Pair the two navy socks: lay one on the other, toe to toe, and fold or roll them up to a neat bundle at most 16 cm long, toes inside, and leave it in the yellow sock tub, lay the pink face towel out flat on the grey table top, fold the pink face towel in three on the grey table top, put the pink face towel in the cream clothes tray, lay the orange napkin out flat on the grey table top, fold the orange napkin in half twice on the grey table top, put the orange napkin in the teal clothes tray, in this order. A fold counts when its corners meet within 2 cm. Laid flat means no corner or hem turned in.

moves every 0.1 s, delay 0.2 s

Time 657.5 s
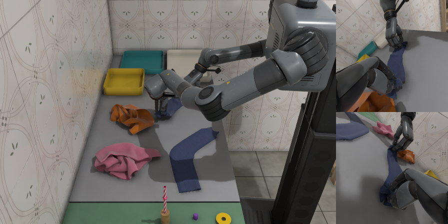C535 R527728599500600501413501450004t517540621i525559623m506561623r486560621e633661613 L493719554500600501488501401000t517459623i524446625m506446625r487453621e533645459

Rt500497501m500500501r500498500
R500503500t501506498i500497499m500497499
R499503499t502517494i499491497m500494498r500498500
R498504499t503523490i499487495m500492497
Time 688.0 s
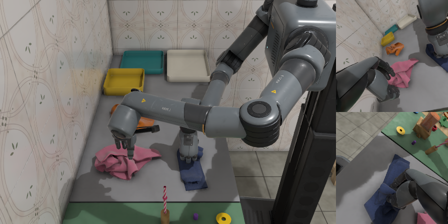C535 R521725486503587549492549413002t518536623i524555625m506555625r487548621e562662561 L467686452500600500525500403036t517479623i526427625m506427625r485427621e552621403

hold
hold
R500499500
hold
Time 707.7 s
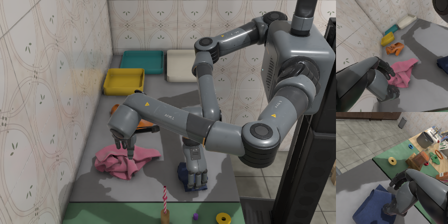C535 R524716453494597524517525405052t517512624i527581625m506581624r484581621e535642551 L467686452500600500525500403036t517479623i526427625m506427625r485427621e553635400

hold
R500500500
hold
Rt500501500r500499500
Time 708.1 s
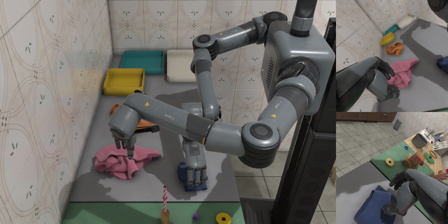C535 R524715454496598521515522404052t517512624i527581625m506581624r484581621e535642553 L467686452500600500525500403036t517479623i526427625m506427625r485427621e553635400

R500500503498501500500i500499500m500499500r500495500
R500499508496502500500t500509499i500495500m500498500
R499500516493504500500t500503500i500497500m500497500r500498500
R498501522491505499500t500505500i500497500m500498500r500499500
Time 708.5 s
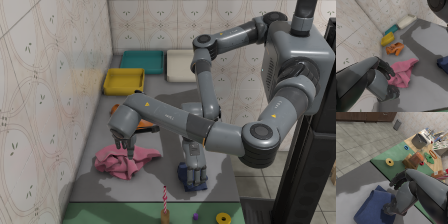C535 R523715454496598520514520403051t517513624i527581625m506580624r485579621e535643556 L467686452500600500525500403036t517479623i526427625m506427625r485427621e553635400

R499501524489506499500t501514498i499492499m500494499e499506541
R500501523489507499500t500502500i500498500m500499500r500499500
R500500520489506499500t500497500m500499500
R500501518489506499500
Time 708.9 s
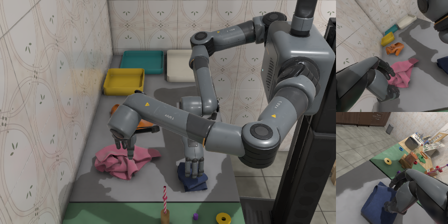C535 R523715464498600504505504400032t517525623i526573624m506575624r485577621e534645573 L467686452500600500525500403036t517479623i526427625m506427625r485427621e553636400

R499502516489506500500
R500502516489506500500
R500505515489506499500
R500510514489505500500
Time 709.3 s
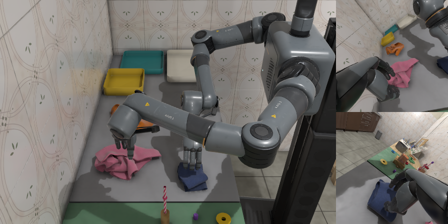C535 R522715470498599490497489401041t517518623i526575625m506576624r485576621e539652588 L467686452500600500525500403036t517479623i526427625m506427625r485427621e553636400

R499514510492503501500
R500516505495502500500
R499515501
R500513500499500500500
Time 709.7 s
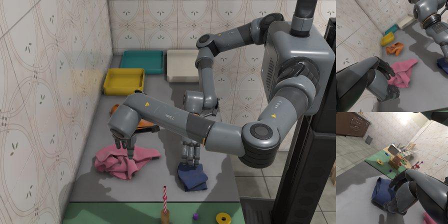C535 R522719475497597476491476403041t517518623i526575625m506576624r485576621e545661595 L467686452500600500525500403036t517479623i526427625m506427625r485427621e553636400

R500508500
hold
hold
R500500500
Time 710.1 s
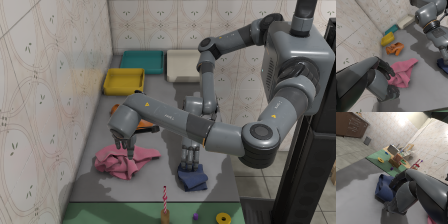C535 R522724475497597474490474404041t517518623i526575625m506576624r485576621e546663595 L467686452500600500525500403036t517479623i526427625m506427625r485427621e553636400

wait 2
R500501500
R500502500
R500502500
R500502499
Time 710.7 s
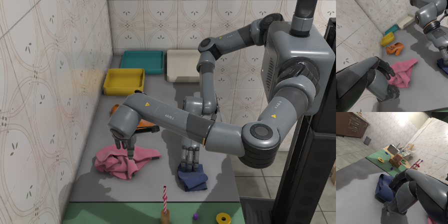C535 R522724475497597475490474404041t517518623i526575625m506576624r485576621e546663595 L467686452500600500525500403036t517479623i526427625m506427625r485427621e553636400

R500503499
hold
R501502500
Ri500501500m500500501
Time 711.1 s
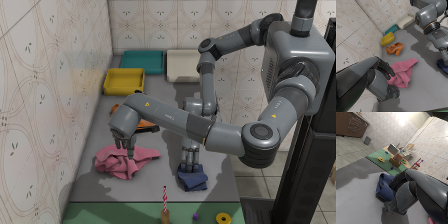C535 R522725474497597475490474404041t517518623i526575625m506576624r485576621e546663594 L467686452500600500525500403036t517479623i526427625m506427625r485427621e553636400

R500501499
hold
R500501499
hold
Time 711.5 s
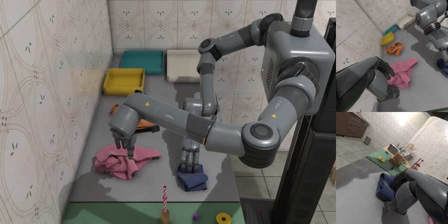C535 R522725474497597474490474404042t517518623i526576625m506576625r485576621e546663594 L467686452500600500525500403036t517479623i526427625m506427625r485427621e553636400

hold
R500501500
R500501499t500505500i500495500m500494500r500495500
R500501496
R499501494i500495500m500494500r500495500
R499501493t500504500i500495500m500494500r500495500
R499501494i500495500m500495500r500495500
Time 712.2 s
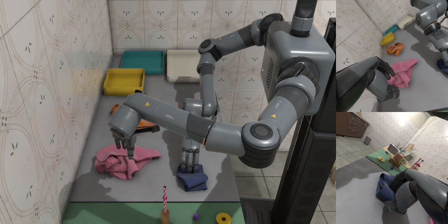C535 R522726473497597474490474404032t517522623i526571625m506570625r485571621e546664593 L467686452500600500525500403036t517479623i526427625m506427625r485427621e553636400

R499502494t500503500i500495500m500495500r500495500
R499502495t500504500i500496500m500495500r500495500
R499502497t500504500i500496500m500496500r500495500
Rt500505500i500496500m500496500r500495500
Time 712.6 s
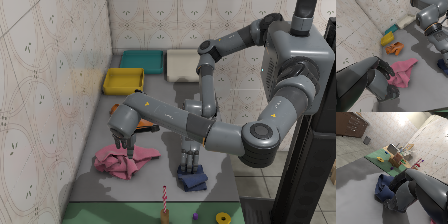C535 R522725470497597474490474404023t517525624i525565624m506563624r486565621e546664590 L467686452500600500525500403036t517479623i526427625m506427625r485427621e553636400

Rt500505500i500496500m500496500r500495500
Rt500506499i500496500m500496500r500495500
Rt500507499i500495500m500496500r500495500
Ri500495500m500495500r500495500
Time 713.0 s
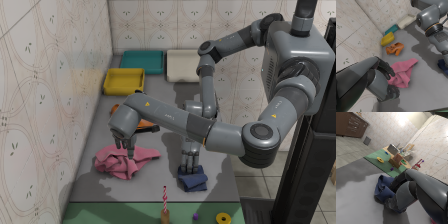C535 R522725470497597474491474404017t517527624i525561625m506560624r486560621e545664590 L467686452500600500525500403036t517479623i526427625m506427625r485427621e553636400

Rt500504500i499494500m500495500r500495500
Rt500501500i499493500m500500499r500494500
Ri499492499r501494500
Ri499491498m500501499r501494499
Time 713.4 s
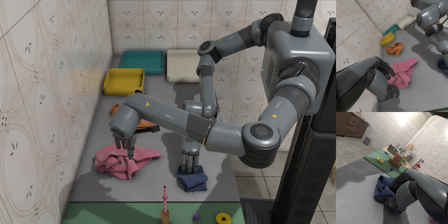C535 R522725470497596474491474404013t517528624i524558626m506558625r487555621e545664590 L467686452500600500525500403036t517479623i526427625m506427625r485427621e553636400

Rt501509498i499493498m500498500r500497499
Rt502521494i499488495m500495499
Rt503531489i499483492m500492497
Rt504533487i498481491m500491496r500498500
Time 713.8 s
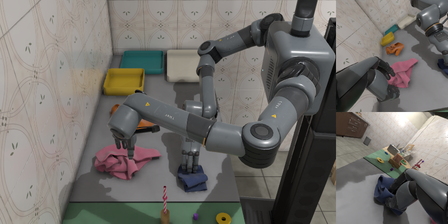C535 R522725469497596474491474404012t517528624i524554626m506558624r487550621e545664590 L467686452500600500525500403036t517479623i526427625m506427625r485427621e553636400

hold
hold
R500500500i498480491r500497499
R500494499m500491496
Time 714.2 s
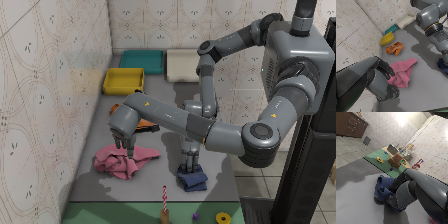C535 R522725470497596474491474404005t516533623i524554625m506557624r487551622e545664590 L467686452500600500525500403036t517479623i526427625m506427625r485427621e553636400

R499486497t504530487i498479491
R499478495499501500500
R499473493498501500500
R499472492497501501500i498479491
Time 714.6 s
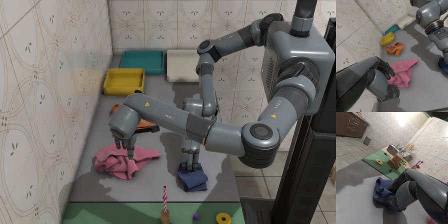C535 R521718468497596473489473404004t516533623i524553626m506556624r487549622e544663590 L467686452500600500525500403036t517479623i526427625m506427625r485427621e553636400

R498472491497501501500m500491497
R498474493497502500500
R497475495496503500500t505531487
R497478500497504501500i498479491m500491496
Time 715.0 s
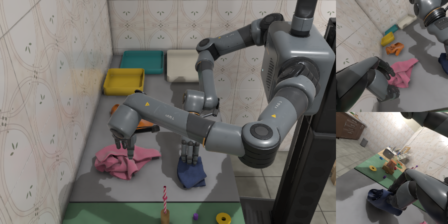C535 R521706464495595469487469406004t516533623i524553626m506555625r487549622e543661590 L467686452500600500525500403036t517479623i526427625m506427625r485427621e553635400

R497480505497506501500
R495481510497507501500
R494484516497508501500t505532487m500490496
R492486521497508501500
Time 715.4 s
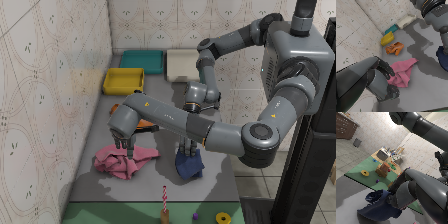C535 R519698466492594466481465408004t515533623i524552625m506555625r487549622e546663593 L467686452500600500525500403036t517479623i526427625m506427625r485427621e553636400

R491487525497508501500i498479490
R491488526497507501500t506533486m500490495
R493492523498505500500
R495495517499504500500
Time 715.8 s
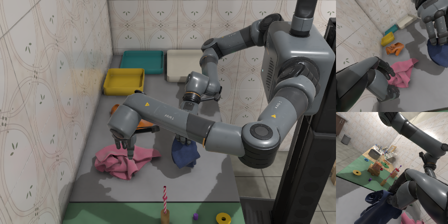C535 R514692477486592463470460413004t515534624i524552625m506555625r487549622e552665602 L467686452500600500525500403036t517479623i526427625m506427625r485427621e553636400

R498498509
R499499502
hold
hold
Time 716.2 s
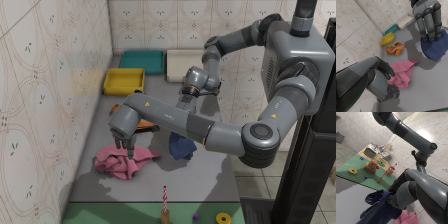C535 R513691481485591462468460414004t515534624i524552626m506555625r487549622e554665606 L467686452500600500525500403036t517479623i526427625m506427625r485427621e553636400

hold
hold
hold
hold
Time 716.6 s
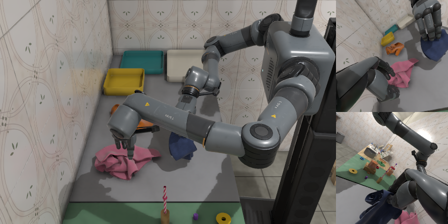C535 R513691481485592463468460414004t515534624i524552626m506555625r487549622e554665606 L467686452500600500525500403036t517479623i526427625m506427625r485427621e553636400

hold
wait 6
R499499505499501500500
R497498510499502500500
R496497515500503500500
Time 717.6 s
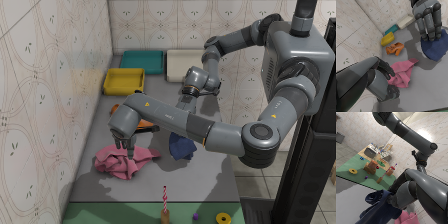C535 R513691481485591462468460414004t515534624i524552626m506555625r487549622e554665606 L467686452500600500525500403036t517479623i526427625m506427625r485427621e553636400

R495497518500504500500
R493496522500505501500
R491496525500506501500
R490496530499507500500
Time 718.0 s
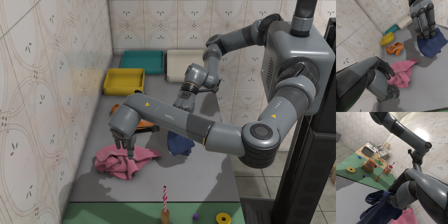C535 R511690488483591463463459417004t515534624i524552625m506555625r487549622e558664612 L467686452500600500525500403036t517479623i526427625m506427625r485427621e553636400

R488494533499508500500
R488495536500508501500
R487495537500508501500
R486495538499509500500e520488520
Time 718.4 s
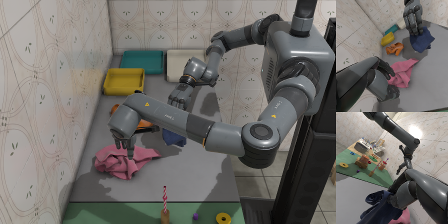C535 R506687501478591464455458421004t514534624i524552625m506555625r487549622e566662620 L467686452500600500525500403036t517479623i526427625m506427625r485427621e553636400

R485495539499510500500
R485496539500509501500
R485497538500509501500
R483496537499509501500
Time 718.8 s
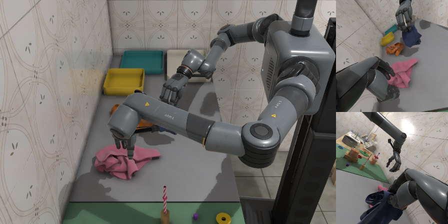C535 R499685520472590467444457429003t514534623i524552625m506555625r487549622e574657629 L467686452500600500525500403036t517479623i526427625m506427625r485427621e553635400

R482496537499509500500
R482497536500509500500
R482498536500509501500
R482498536500509501500
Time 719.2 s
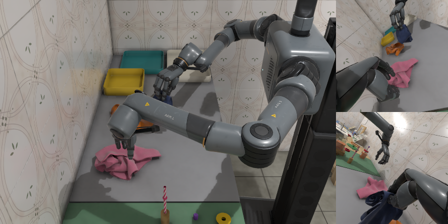C535 R492684534468590469437456437003t514534623i524552625m506556625r487549622e581653634 L467686452500600500525500403036t517479623i526427625m506427625r485427621e553635400

R482498537500509501500
R482498537499509501500
R482499536499510501500
R482500535500510500500
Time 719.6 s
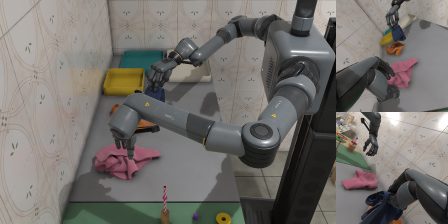C535 R483683552462589474428454447003t513534623i524552625m506556625r487549622e586650636 L467686452500600500525500403036t517479623i526427625m506427625r485427621e553635400

R481500535500509500500
R480500536500508501500
R480501537500508502500
R481501539500509501500
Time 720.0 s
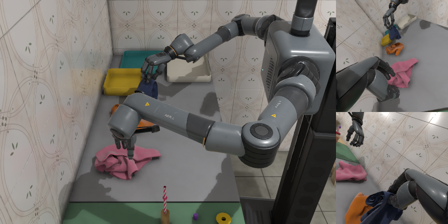C535 R475683565459589478423454456003t513534623i524552625m506556626r487549622e588649637 L467686452500600500525500403036t517479623i526427625m506427625r485427621e553635400

R481500540499509501500
R481500541500508501500
R480500542500508501500
R479499542500508502500e495496500
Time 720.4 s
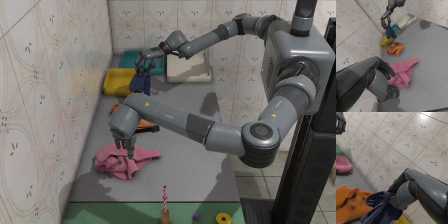C535 R466683582456588482419452467003t513534623i524552625m506556626r487549622e589648637 L467686452500600500525500403036t517479623i526427625m506427625r485427621e553635400

R479502541500508502500
R478502540500508501500
R478501539500509501500
R478501538500509501500
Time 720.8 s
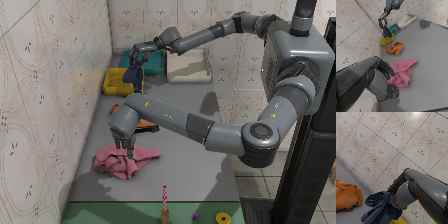C535 R456684603452587488416450477003t512534623i524551625m506556626r487549622e586647637 L467686452500600500525500403036t517479623i526427625m506427625r485427621e553635400

R478502535500508501500
R477503531500508502500
R477504528500509502500t508532487
R477505525500509501500
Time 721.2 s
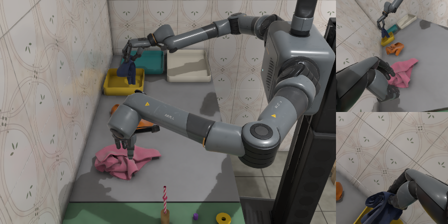C535 R446685618449586494415449488003t512534623i524551625m506556626r487550622e579649634 L467686452500600500525500403036t517479623i526427625m506427625r485427621e553635400

R477505522500508501500
R477506517500507501500
R478508513500506501500
R480513509501505501500
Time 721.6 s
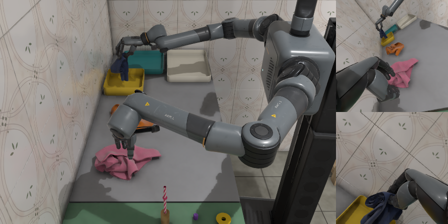C535 R437687627448585498415448497003t511534623i524551625m506556626r487550622e571653629 L467686452500600500525500403036t517479623i526427625m506427625r485427621e553635400

R482518507
R485520505500503500500
R488518504
R491515502500502500500
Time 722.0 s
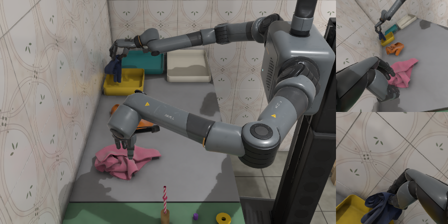C535 R428693631447585502415447502003t511534623i524551625m506556626r487550622e562656621 L467686452500600500525500403036t517479623i526427625m506427625r485427621e553635400

R494511501
R497506500
hold
hold
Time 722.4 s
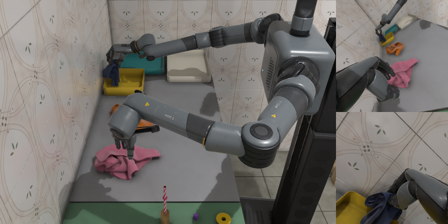C535 R425699632448585503415448504003t511534623i524551625m506556626r487550622e558657616 L467686452500600500525500403036t517479623i526427625m506427625r485427621e553635400

hold
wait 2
R501502500
R503505500500500499500
R505509499501499498500
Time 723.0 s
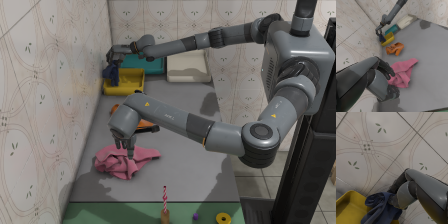C535 R425700632448585503415448504003t511534623i524551625m506556626r487550622e558657616 L467686452500600500525500403036t517479623i526427625m506427625r485427621e553635400

R506511499501499497500
R510511499500499496500
R513510500499499496500
R516510500499499496500
